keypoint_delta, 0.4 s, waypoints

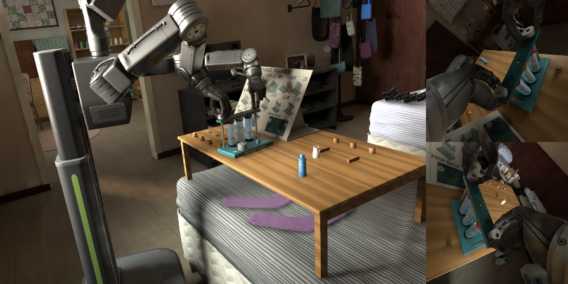R -2 323 1294, 1 100 0, 96 -1 -29, 19, tips 13 23 104, 18 54 105, 3 57 105, -11 49 102, -23 51 92. L 135 323 1387, 0 100 -1, -6 1 100, 20, tips 13 -23 104, 20 -56 105, 5 -55 105, -8 -36 47, -18 -35 43. Base. Camera 698, -3 31 95, 99 10 0

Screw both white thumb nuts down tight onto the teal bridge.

R498500499501499492495500507t500499500i500501500m500501500r500500500l500501500 L499500500496500496507500506t500501500i500499500m500499500r500500500l501501500 B500500500
